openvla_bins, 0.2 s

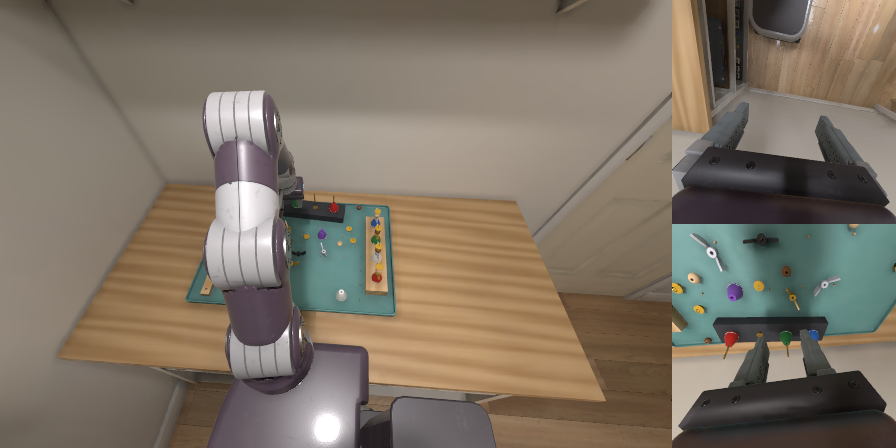R -140 -65 849, -2 33 94, -100 5 -4, 45. L -468 419 325, 0 62 79, -7 79 -61, 94. Base. Head -86 52. Camera 1588, 0 -61 -79

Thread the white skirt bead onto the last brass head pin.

145 149 115 124 134 134 122 128 128 128 128 128 128 255 128 128 128 128 128
